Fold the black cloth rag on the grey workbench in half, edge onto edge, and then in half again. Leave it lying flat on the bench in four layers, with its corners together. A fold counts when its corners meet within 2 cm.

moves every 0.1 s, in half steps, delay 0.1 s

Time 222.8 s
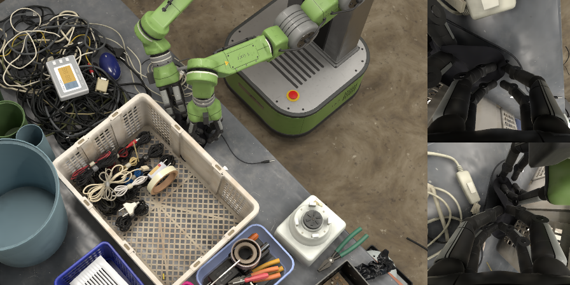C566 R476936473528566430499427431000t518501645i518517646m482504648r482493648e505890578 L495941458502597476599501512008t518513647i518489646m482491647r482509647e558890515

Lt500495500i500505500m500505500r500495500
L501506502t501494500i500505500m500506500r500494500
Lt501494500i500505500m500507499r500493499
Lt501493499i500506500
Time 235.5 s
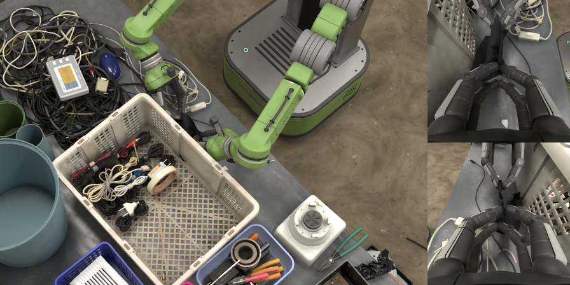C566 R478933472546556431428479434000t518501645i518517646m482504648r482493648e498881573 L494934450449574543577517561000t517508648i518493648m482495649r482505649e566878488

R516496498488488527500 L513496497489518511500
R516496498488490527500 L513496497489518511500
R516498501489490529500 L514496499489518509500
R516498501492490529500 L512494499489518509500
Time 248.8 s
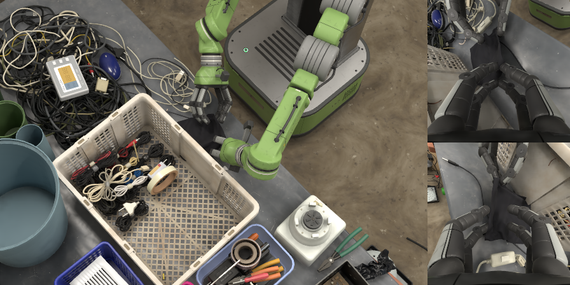C566 R500936469499551414413457475030t518477646i518523647m482523646r482477647e526901595 L506932445460577550586550491000t518508648i518493648m482495649r482505649e567875482

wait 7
Ri500499500m500499500r500501500
Rt500504500i500495500m500495500r500505500
hold
Rt500504500i500495500m500495500r500505500
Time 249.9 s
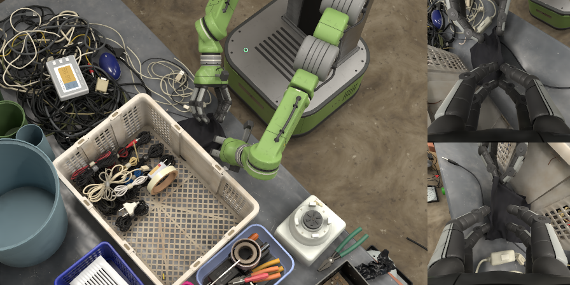C566 R500936469499551414413457475026t518479646i518521647m482521646r482479647e526901595 L506932445460577550586550491000t518508648i518493648m482495649r482505649e567875482

R500496500t500504500i500495500m500495500r500505500
Rt500504500i500495500m500495500r500505500
Rt500504500i500495500m500495500r500505500
R500496503t500504500i500495500m500495500r500505500
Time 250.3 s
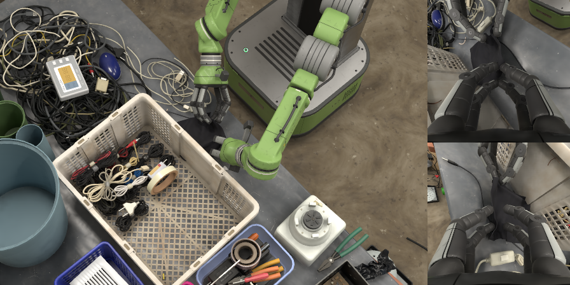C566 R500936469499551414413457475015t518484646i518515647m482515647r482485647e526900595 L506932445460577550586550491000t518508648i518493648m482495649r482505649e567875482

Rt500504500i500495500m500495500r500505500
Rt500504500i500495500m500495500r500505500
Rt500504500i500495500m500495500r500506500
Rt500504500i500495500m500495500r500506500
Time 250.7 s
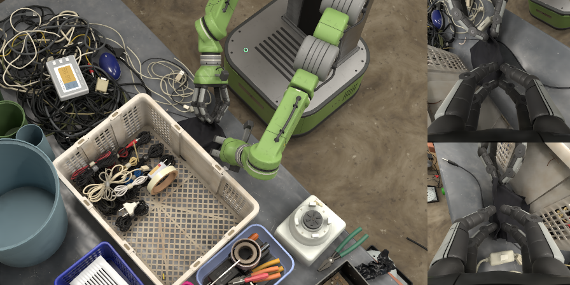C566 R499936469499551414413457475005t518489646i518509647m482510647r482490647e526900595 L506932445460577550586550491000t518508648i518493648m482495649r482505649e567875482

Rt500504500i500494500m500495500r500506500
Rt500504501i500494500m500494500r500506500
Rt500505500i500494500m500493499r500507499
Rt500506500m500492499
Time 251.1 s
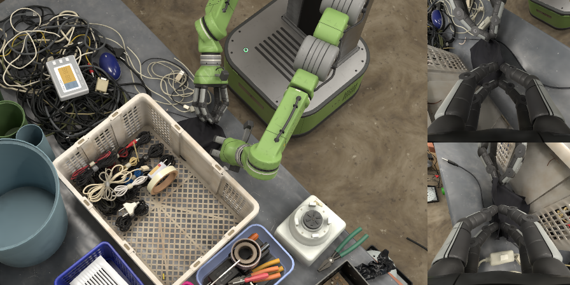C566 R499936469499551414413457475000t518492647i518505648m482508648r482493649e526900595 L506932445460577550586550491000t518508648i518493648m482495649r482505649e567875482

Rt500508499m500495498r500505498
Rt500508496i500488494m500487494r500514494
Rt500513493i500479489m500479489r500522489
Rt500517490i500473485m500472485r500528485
Rt500517491
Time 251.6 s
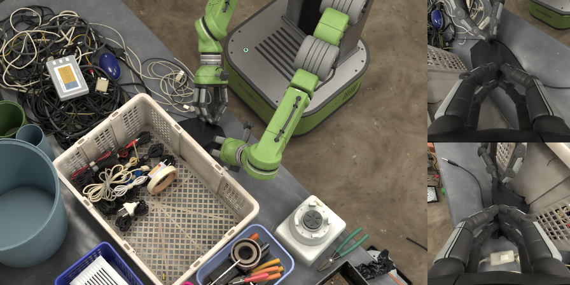C566 R499936469499551414413457475000t518495647i518505648m482507649r482493649e526900595 L506932445460577550586550491000t518508648i518493648m482495649r482505649e567875482

hold
hold
Rm500473486
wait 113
R501498502
R505498504 L504496505
R506498505 L506496505
R506496505 L508496504
R506496505 L508496504e505508504
R506496505 L506496505
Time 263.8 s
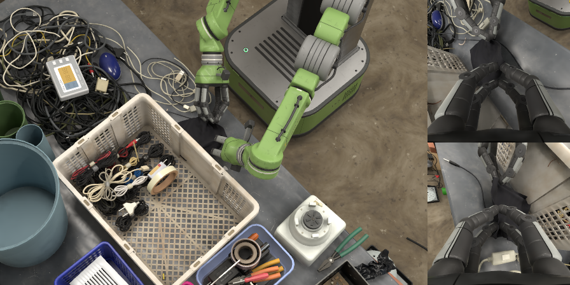C566 R500935469499551414413457475000t518495647i518505648m482507649r482493649e527900596 L507932445460577550586550491000t518508648i518493648m482495649r482505649e567875482

R506498505 L506496505
R506496505 L506496505
R508498507 L509498505
R508496507 L509498505
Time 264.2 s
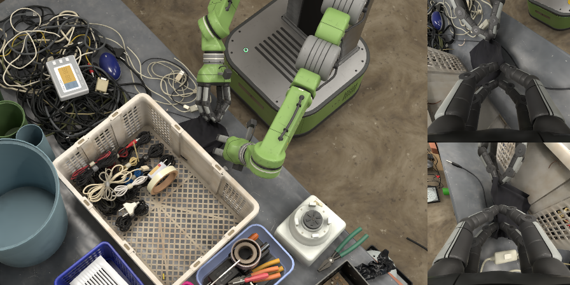C566 R502935470499551414413457475000t518495647i518505648m482507649r482493649e527901597 L508931445460577550586550491000t518508648i518493648m482495649r482505649e568876483

R506496505 L506498505
R505496504500498500500 L506498505
R505496504 L508496504
R506496505500500500500 L508496504
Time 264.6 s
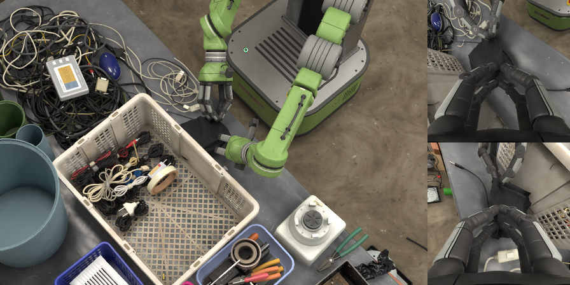C566 R503935471500551414413457475000t518495647i518505648m482507649r482493649e528901598 L510931446460577550586550491000t518508648i518493648m482495649r482505649e569877484

R506498505 L506496505
hold
hold
hold
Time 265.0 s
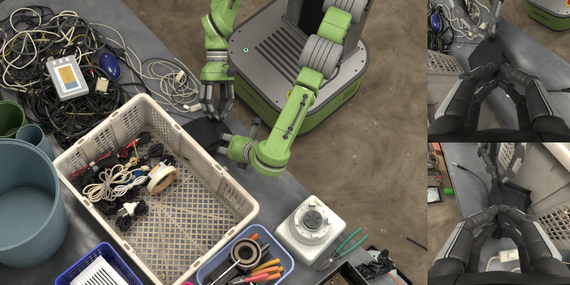C566 R504934471500551414413457475000t518495647i518505648m482507649r482493649e528901598 L511931446460577550586550491000t518508648i518493648m482495649r482505649e570877485

R501498502
hold
hold
hold
hold
hold
hold
R500498503
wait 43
R502498506 L502500506
R503498508 L505502509
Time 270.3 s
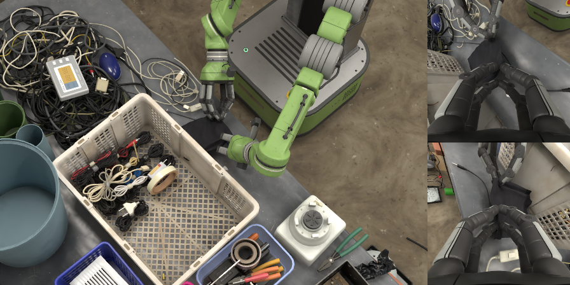C566 R504934471500551414413457475000t518495647i518505648m482507649r482493649e528901598 L511931446460577550586550491000t518508648i518493648m482495649r482505649e570877485

R503498508 L503502510
R502498509 L503502510
R502498509 L503502510
R502498509 L506502511
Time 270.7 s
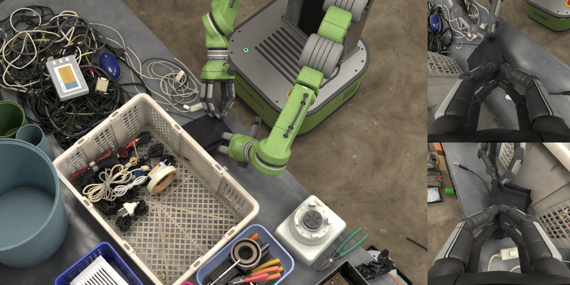C566 R505934472500551414413457475000t518495647i518505648m482507649r482493649e528901599 L511932448460577550586550491000t518508648i518493648m482495649r482505649e571879486

R505498509 L506504511
R505500509 L505504509
R503498508 L505504509
R502498509 L505502509
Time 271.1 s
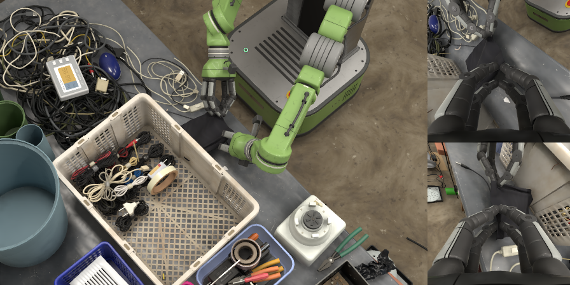C566 R505935474500551414413457475000t518495647i518505648m482507649r482493649e529901601 L512933449460577550586550491000t518508648i518493648m482495649r482505649e571880487

R503498510 L503502510
R503498510 L503502510t500486494i500518492m500519491r500481491
R503496508 L504502512t500485493i500520490m500521489r500479489
R503498508 L506502511t500483491i500523488m500523487r500477487
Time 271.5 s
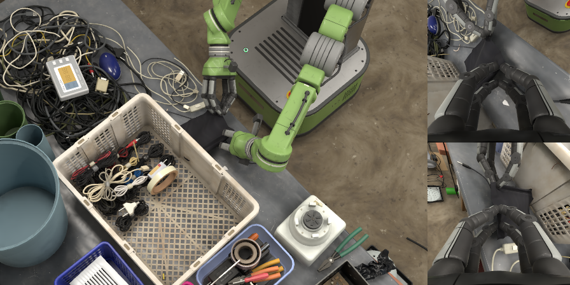C566 R506934475500551414413457475000t518495647i518505648m482507649r482493649e529901602 L512934451460577550586550491000t518508648i518493648m482495649r482505649e572881489

R503498508 L506504511t500481491i500525487m500526486r500474486
R501498502 L501498502t500479489i500528484m500529483r500471483
hold
hold
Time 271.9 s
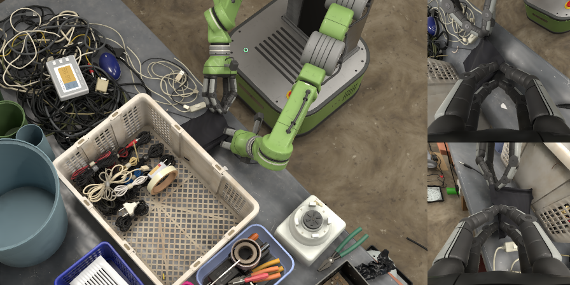C566 R506934476500551414413457475000t518495647i518505648m482507649r482493649e530901603 L513935452460577550586550492000t518508648i518493648m482495649r482505649e573882490

hold
R500498503
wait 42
L504498505
L506498505
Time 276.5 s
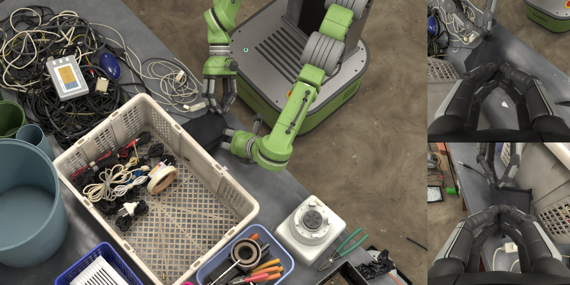C566 R506934476500551414413457475000t518495647i518505648m482507649r482493649e530901603 L513934451460577550586551491000t518508648i518493648m482495648r482505648e572882489

L508498507
L508498507
L508498507
L508498507
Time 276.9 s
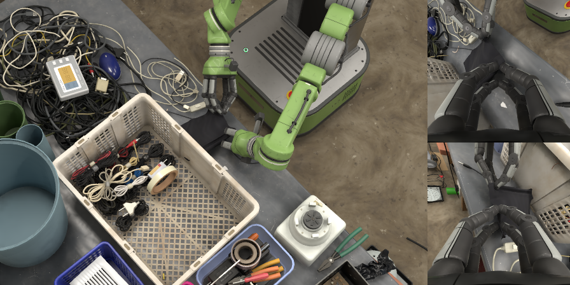C566 R506934476500551414413457475000t518495647i518505648m482507649r482493649e530901603 L514934452460577550586551492000t518508648i518493648m482495648r482505648e573882490

L508498507
L508498507
L508498507
hold
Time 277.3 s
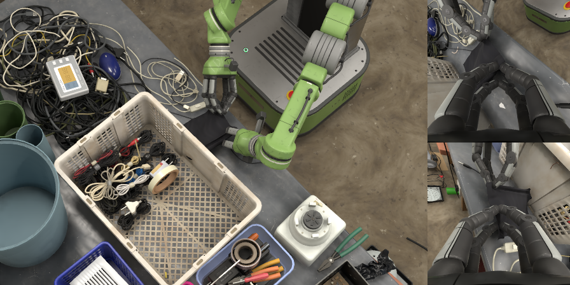C566 R506934476500551414413457475000t518495647i518505648m482507649r482493649e530901603 L515934452460577550586551492000t518508648i518493648m482495648r482505648e574883491

L505498506t500481491i500525487m500526486r500474486
L505498506t500480489i500527485m500527484r500473484
L508498507i500528484m500528483r500472483
L506498505
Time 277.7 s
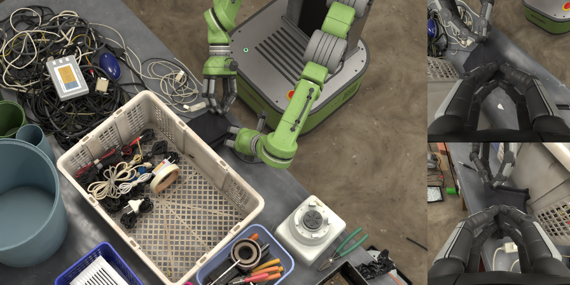C566 R506934476500551414413457475000t518495647i518505648m482507649r482493649e530901603 L516934453460577550586550492000t518508648i518493648m482495649r482505649e574883492

L505498506
L506498508
L508498507
L506498505
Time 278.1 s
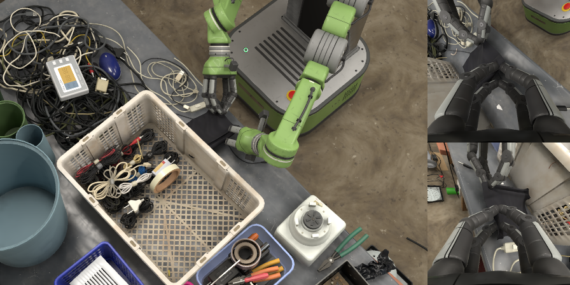C566 R506934476500551414413457475000t518495647i518505648m482507649r482493649e530901603 L517934454460577550586551492000t518508648i518493648m482495648r482505648e575883493

hold
hold
hold
hold
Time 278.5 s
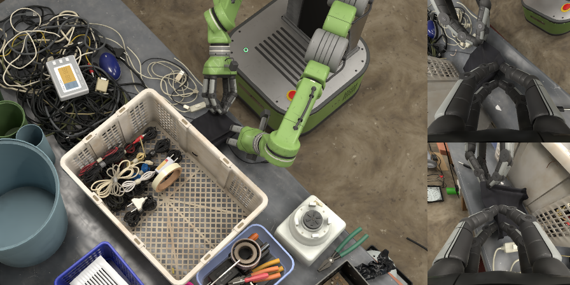C566 R506934476500551414413457475000t518495647i518505648m482507649r482493649e530901603 L517934454460577550586550492000t518508648i518493648m482495648r482505648e575883493

hold
hold
hold
hold
